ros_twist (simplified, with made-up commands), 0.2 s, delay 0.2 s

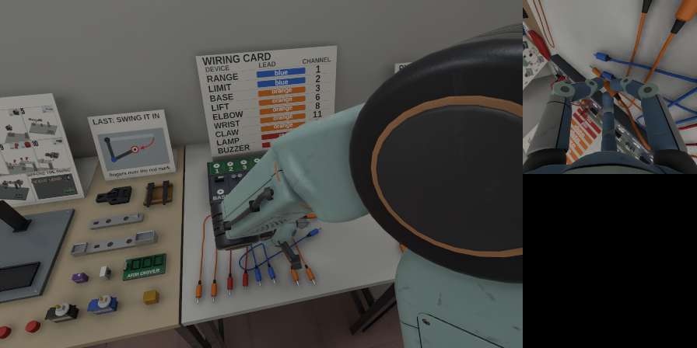R 389 50 52, 35 -57 -74, 33 82 -48, 13, tips 0 -19 146, 11 3 144, -13 4 145. Base. Camera 63 195 598, 68 -13 -72, -19 -98 0

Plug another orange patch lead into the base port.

twist: {linear: {x: 0.091, y: 0.102, z: 0.030}, angular: {x: 0.70, y: -0.60, z: -0.45}}
gripper: {position: 0.000}
thumb: {thumb_x: 0.000, thumb_y: 0.000, thumb_z: 0.000}
index: {index_x: 0.000, index_y: 0.000, index_z: 0.000}
middle: {middle_x: 0.000, middle_y: 0.000, middle_z: 0.000}
cmd_vel: {linear: {x: 0.000, y: 0.000}, angular: {z: 0.00}}
